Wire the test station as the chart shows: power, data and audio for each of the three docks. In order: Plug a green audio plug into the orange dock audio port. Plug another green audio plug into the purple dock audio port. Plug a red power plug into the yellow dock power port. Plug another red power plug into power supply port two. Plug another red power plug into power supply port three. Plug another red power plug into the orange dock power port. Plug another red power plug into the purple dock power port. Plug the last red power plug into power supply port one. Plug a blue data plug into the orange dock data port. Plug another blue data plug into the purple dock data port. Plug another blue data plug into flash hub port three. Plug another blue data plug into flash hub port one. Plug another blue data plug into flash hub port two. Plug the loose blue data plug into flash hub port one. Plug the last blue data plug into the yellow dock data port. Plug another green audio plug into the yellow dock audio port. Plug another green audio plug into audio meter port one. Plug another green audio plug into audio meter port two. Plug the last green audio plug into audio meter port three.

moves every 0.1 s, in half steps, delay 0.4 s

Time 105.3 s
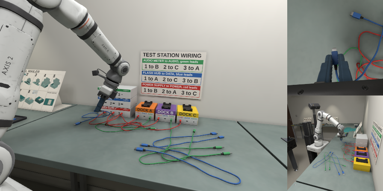C511 R453552417455589502506501600011e437455345

R570512540500560500500
R566514545501560498500
R567518548501558498500
R564520548500558500500
R560522550500560500500
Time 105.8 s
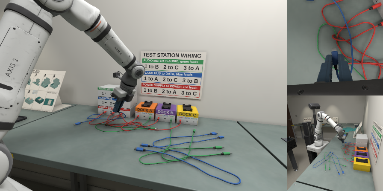C511 R474554425463589526558501582011e444457346

R556526553499560497500
R553530553499558497500
R548534550501556498500
R542538545501554498500
R529536536501546498500
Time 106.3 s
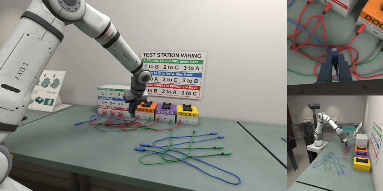C511 R492559438482589542592501538011e450461351

R517532528501536498500
R509524516500522500500
R503516509500512500500
R501508503
hold
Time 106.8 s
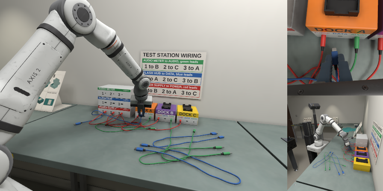C511 R504568450505589545599500488011e453467360

hold
R500500500
hold
hold
hold
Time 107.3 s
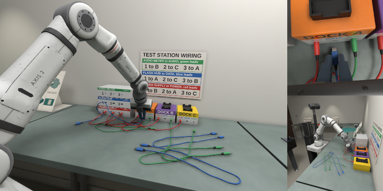C511 R505572453510589545597500477011e453469363

hold
R502500501
R504500505
R504498508
R503498509
